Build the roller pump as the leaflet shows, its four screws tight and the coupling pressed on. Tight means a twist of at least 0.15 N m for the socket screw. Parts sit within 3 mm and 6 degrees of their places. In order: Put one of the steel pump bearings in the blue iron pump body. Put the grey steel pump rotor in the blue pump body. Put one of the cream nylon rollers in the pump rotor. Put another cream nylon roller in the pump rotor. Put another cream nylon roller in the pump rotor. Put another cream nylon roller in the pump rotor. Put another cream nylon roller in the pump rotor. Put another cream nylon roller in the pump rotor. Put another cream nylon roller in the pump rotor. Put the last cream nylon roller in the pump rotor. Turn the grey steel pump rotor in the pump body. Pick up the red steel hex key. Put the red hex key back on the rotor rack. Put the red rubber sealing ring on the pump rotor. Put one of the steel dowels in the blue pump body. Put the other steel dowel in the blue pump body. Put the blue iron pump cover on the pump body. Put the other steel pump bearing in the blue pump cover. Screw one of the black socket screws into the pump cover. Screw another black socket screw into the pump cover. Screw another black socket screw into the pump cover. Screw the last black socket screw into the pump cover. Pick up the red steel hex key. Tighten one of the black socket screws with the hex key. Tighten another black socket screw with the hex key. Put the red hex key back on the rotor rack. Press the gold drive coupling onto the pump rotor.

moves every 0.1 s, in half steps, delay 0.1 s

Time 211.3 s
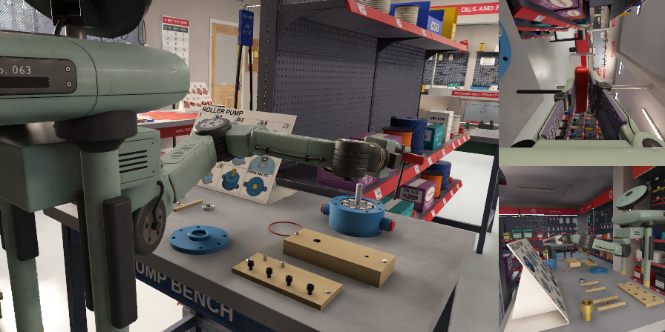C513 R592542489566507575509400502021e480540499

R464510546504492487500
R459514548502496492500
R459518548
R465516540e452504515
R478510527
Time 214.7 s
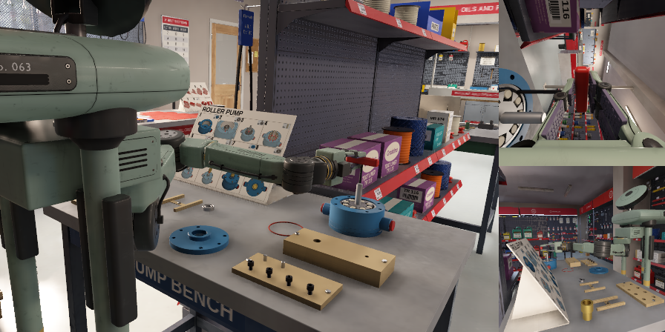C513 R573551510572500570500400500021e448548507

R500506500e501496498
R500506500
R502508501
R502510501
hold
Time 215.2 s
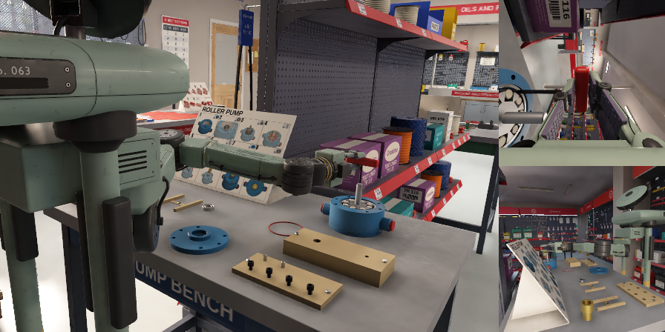C513 R573551510572499570499400500021e448548507

R502510501499498502500
hold
hold
R502508501
R502506501
R502504501
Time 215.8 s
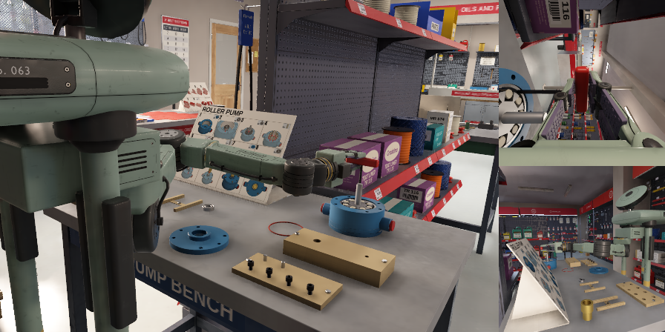C513 R573551510571499571499400499021e449548507

R501502502
R500500500
hold
R498500499
R498502499
hold
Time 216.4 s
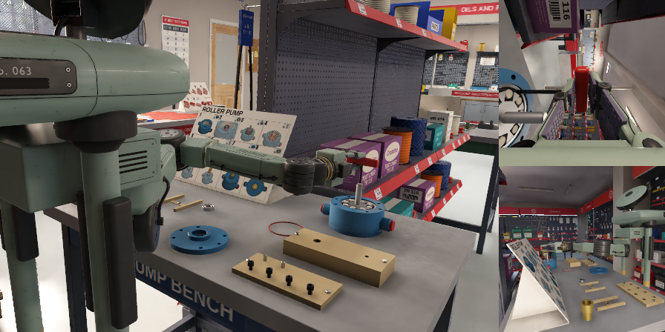C513 R573551510571500570500400500021e449548507

R500504500
R500506500
hold
R500502500
hold
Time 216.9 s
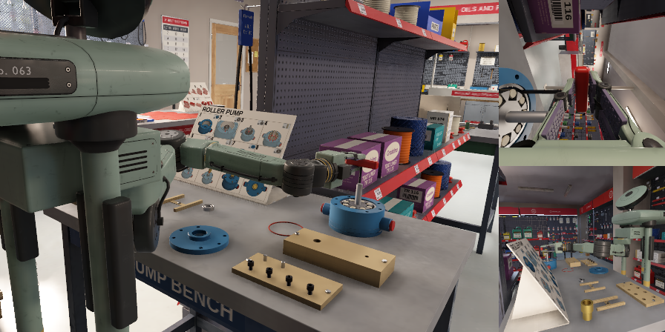C513 R573553510571500570500400500021e449548507

hold
R499502502
R500506500500498500500
R500508500
R500506500502496499500
R498506501
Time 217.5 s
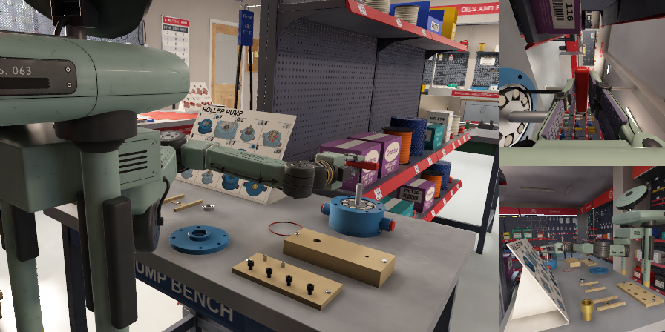C513 R573554509570500572500400500021e450549507

R498508501500496500500
R499508502
R499506502500496500500
R498506501500496500500
R498506501502494501500
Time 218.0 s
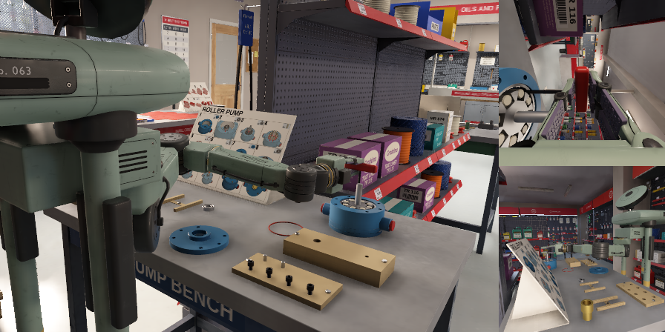C513 R572556510568500574500400500021e451550507

R500506500502492501500
R500504500500490500500
R498504499501490498500
R496506499502490499500
R496504499502490501500
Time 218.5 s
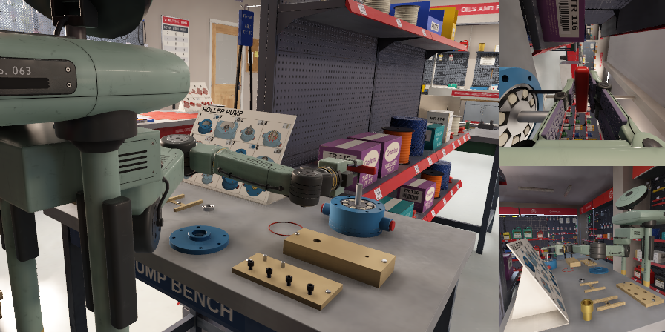C513 R572557509561500579499400500021e456551507

R498502501500490500500e520492497
R498500501500490500500
R498502499500490500500
R496502499500490500500
R496500499500490500500
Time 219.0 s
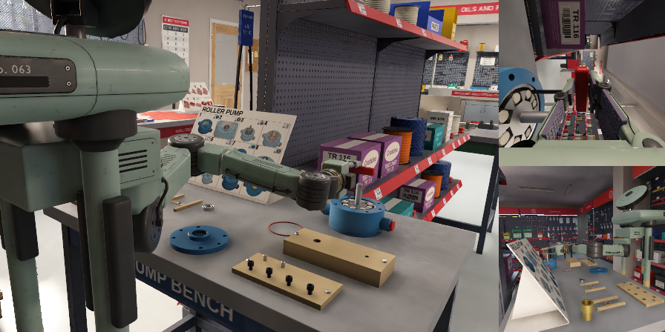C513 R571558509554500584500400500021e462550506

R496500499502490501500
R496500499502490501500
R496500499500490500500
R496500499500490500500
R498500499500490500500
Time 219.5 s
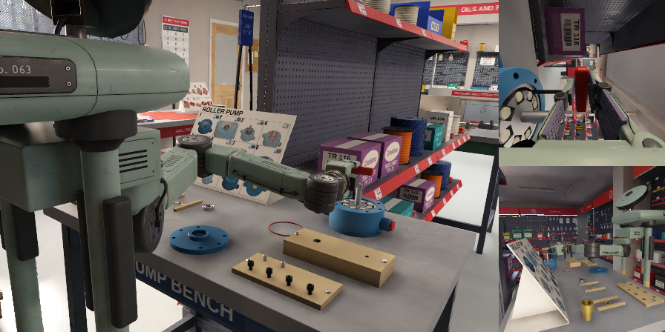C513 R570558508546500589500400500021e467551505

R498500499502490501500
R498498499502490501500
R498498499500490500500
R498498499
hold
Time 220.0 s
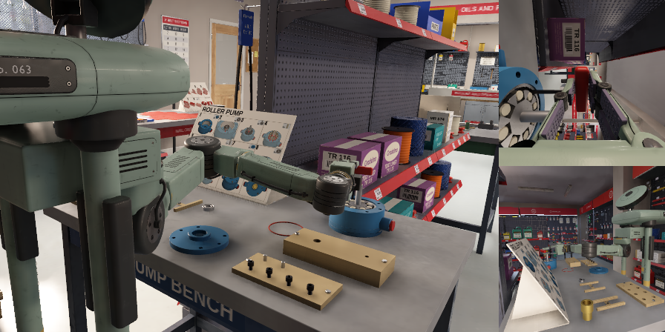C513 R569557508539500592500400501021e472551504

hold
R500500500
hold
R501500498
hold
R501500498
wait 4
R499498502
R499494502
R499490502
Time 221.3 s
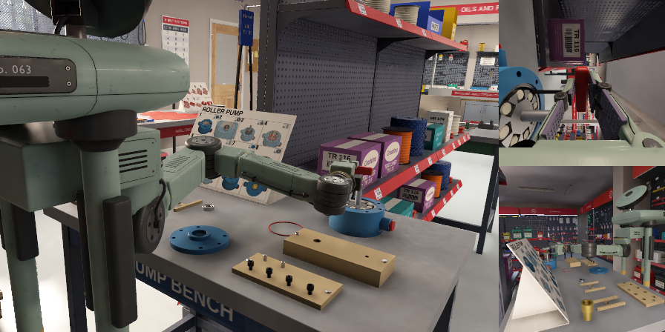C513 R569557508539500592500400500021e472551504

R499488502
R499488502
R499488502
R499486502
R500486500
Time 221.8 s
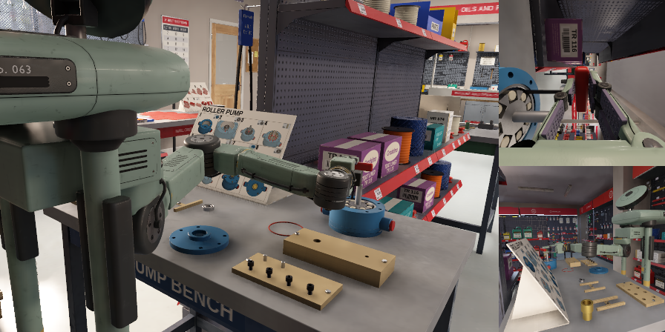C513 R569554508539501592500400501021e472550504

R500486500
R500488500
R500488500e499486498
R500486500
R500486500
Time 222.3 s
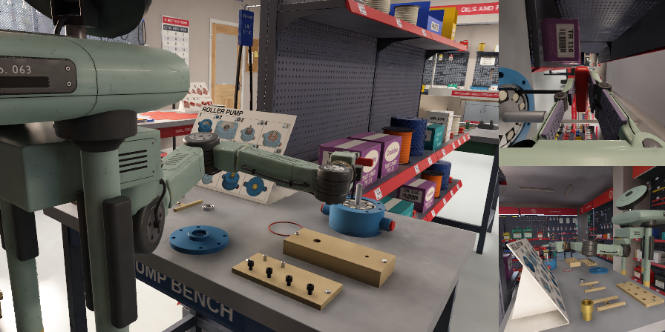C513 R569551508539500592500400500021e471547504

R500486500
R500488500
R500490500
R498494499
hold
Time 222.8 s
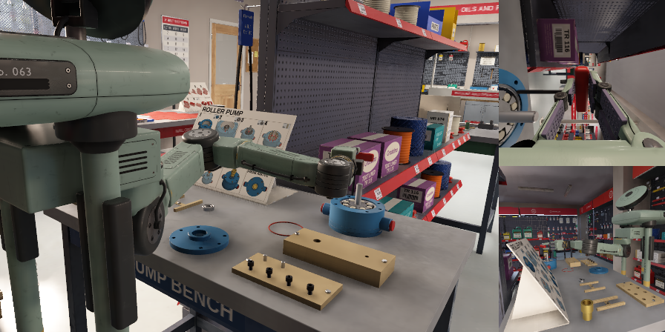C513 R569548508539500592500400500021e471546503

hold
hold
R502500501
R504500501
R506500500
R507500498
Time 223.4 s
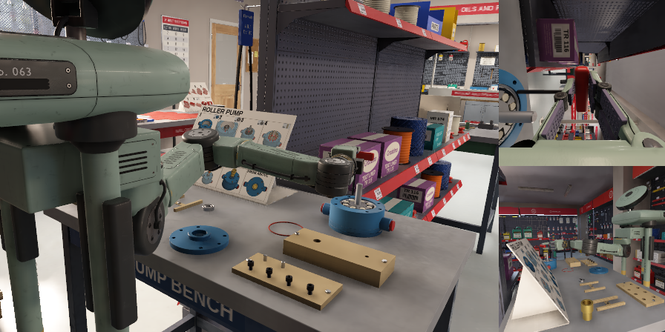C513 R570548508539500592500400500021e472546503

R509498498
R513498500
R515500498
R518500495
R519500493500498500500
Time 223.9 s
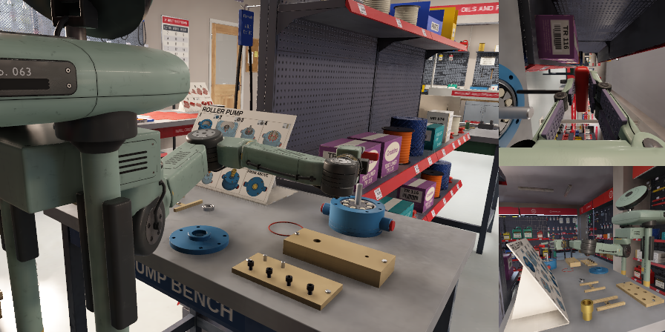C513 R573547507539500592500400500021e475546502

R517500492
R515500492
R514500489
R514502489
R514504489
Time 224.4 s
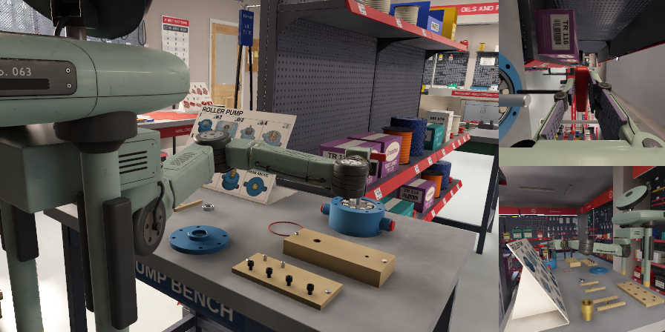C513 R577548505538500593500400500021e480547501

R510508493
R506510495
R503510497
R501510498
hold
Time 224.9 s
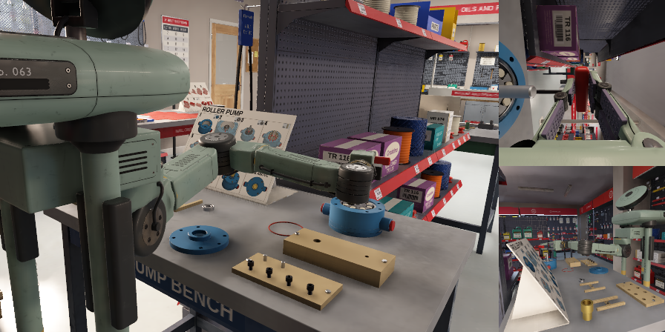C513 R579550504538500592500400500021e482548500

R500504500
hold
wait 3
R500502500
R500504500
R500506500e500496500
